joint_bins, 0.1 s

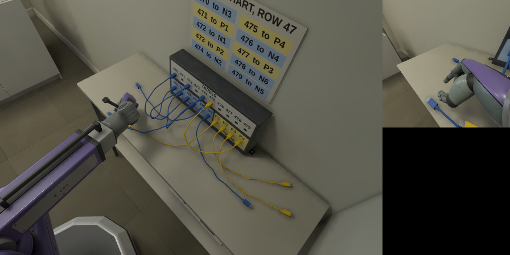R joints -26 85 45 48 -58 -15, 524 407 53, -40 51 -76, 79 61 0, 8, tips 15 28 122, 15 67 123, 6 36 87, -9 31 79, -19 32 71. Torso joints 542. Base. Camera 419 -312 873, 33 46 -82, 85 -52 5

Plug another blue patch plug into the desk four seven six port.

126 126 120 129 131 127 22 128 128 128 128 128 128 128 128 128 128 128 128 128 128 128 128 128 128 128
